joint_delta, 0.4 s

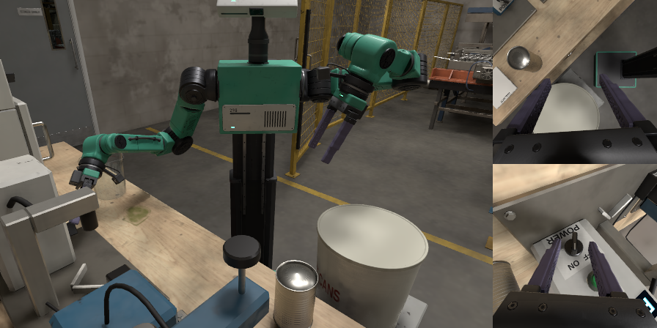R joints -30 16 48 124 52 -62 29, 365 -504 80, 78 -11 -62, 56 56 61, 45. L joints 115 63 -89 120 122 -81 155, 415 115 294, 3 -42 -91, -100 -9 0, 80. Torso joints 855. Camera 1076 -86 564, -91 4 -42, 5 100 0

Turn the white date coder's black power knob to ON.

R444469585581566453495500 L499499500498499500499500
